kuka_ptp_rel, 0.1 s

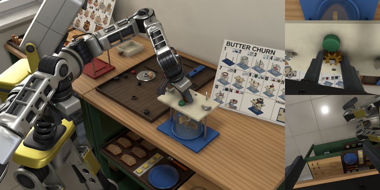R joints 117 56 -70 130 -49 111 -162, 250 -199 331, 0 0 -100, -91 41 0, 110. L joints 110 44 -108 106 80 -89 110, 486 241 183, 26 29 -92, -76 65 -1, 33. Torso joints 436. Base. Camera 756 -806 970, -33 75 -58, 93 35 -7

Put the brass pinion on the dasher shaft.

L: GRIP(27.3)
